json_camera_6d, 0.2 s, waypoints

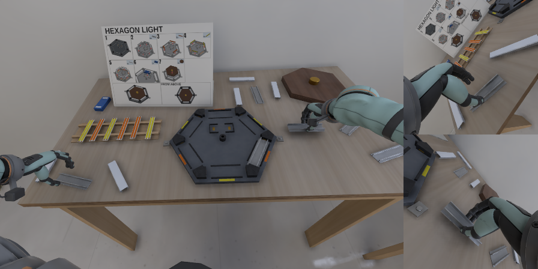R 351 -31 627, 6 62 78, 2 -78 62, 21, tips 13 23 104, 18 56 105, 3 56 105. L -394 111 532, 7 62 78, -24 77 -59, 41, tips 13 -12 105, 18 -66 105, 4 -67 105. Base. Head 23 41. Camera 502, -5 -66 -75
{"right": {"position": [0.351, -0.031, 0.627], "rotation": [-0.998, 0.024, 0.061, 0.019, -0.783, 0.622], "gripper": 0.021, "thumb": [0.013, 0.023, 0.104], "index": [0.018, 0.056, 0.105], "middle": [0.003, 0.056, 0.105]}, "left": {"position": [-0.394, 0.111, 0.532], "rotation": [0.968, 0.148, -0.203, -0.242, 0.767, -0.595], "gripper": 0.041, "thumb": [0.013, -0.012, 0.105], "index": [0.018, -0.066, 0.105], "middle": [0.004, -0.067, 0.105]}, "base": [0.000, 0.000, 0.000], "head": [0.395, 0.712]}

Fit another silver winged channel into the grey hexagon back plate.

{"right": {"position": [0.329, -0.035, 0.606], "rotation": [-0.998, 0.024, 0.059, 0.018, -0.782, 0.623], "gripper": 0.006, "thumb": [0.013, 0.028, 0.103], "index": [0.017, 0.051, 0.104], "middle": [0.003, 0.054, 0.105]}, "left": {"position": [-0.394, 0.111, 0.532], "rotation": [0.968, 0.148, -0.203, -0.242, 0.767, -0.595], "gripper": 0.042, "thumb": [0.013, -0.012, 0.105], "index": [0.018, -0.066, 0.105], "middle": [0.004, -0.067, 0.105]}, "base": [0.000, 0.000, 0.000], "head": [0.395, 0.712]}
